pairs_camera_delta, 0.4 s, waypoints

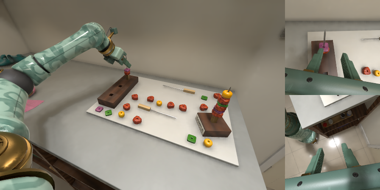R 517 97 129, -36 59 73, 55 -50 67, 44. L -89 -158 623, 43 29 85, 77 38 -52, 44. Base. Head 38 37. Camera 404, 0 -80 -60

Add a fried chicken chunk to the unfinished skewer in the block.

R: position x=+1 y=+0 z=+1 | L: position x=+110 y=+74 z=-54 rotation rx=-6.0 ry=+7.3 rz=+12.9 | base forward=+0 left=+0 turn_left=+0.0 | head pan=-0.1 tilt=+0.0
